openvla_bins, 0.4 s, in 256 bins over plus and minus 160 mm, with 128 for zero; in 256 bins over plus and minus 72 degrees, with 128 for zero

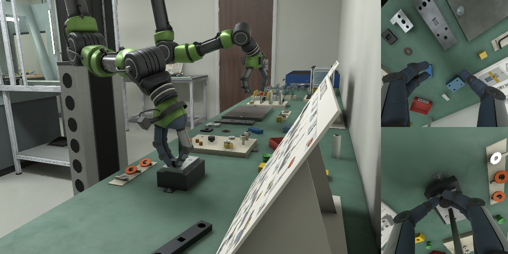R -41 79 744, 5 94 34, -75 -19 63, 12, tips 0 -18 143, 12 4 144, -12 18 147. L 275 -163 1317, 3 97 23, 90 -13 43, 60, tips 0 39 146, 12 -38 146, -12 -38 146. Base. Camera 313, -3 -97 -23

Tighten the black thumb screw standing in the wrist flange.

128 128 128 128 127 127 60 128 121 129 128 143 129 128 135 128 128 128 128 128 128 128 121 128 128 128 128 128 128 128 128 128 128 128 128
